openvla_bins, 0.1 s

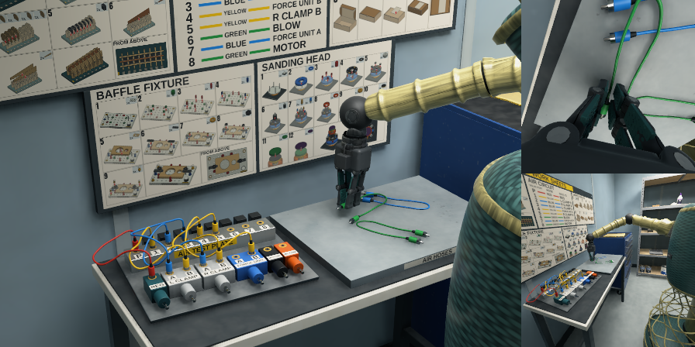R 230 67 1965, -5 95 32, 71 26 -65, 12. Base. Camera 931, -2 -91 -41

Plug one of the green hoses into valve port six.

129 123 126 124 135 132 0 128 128 128
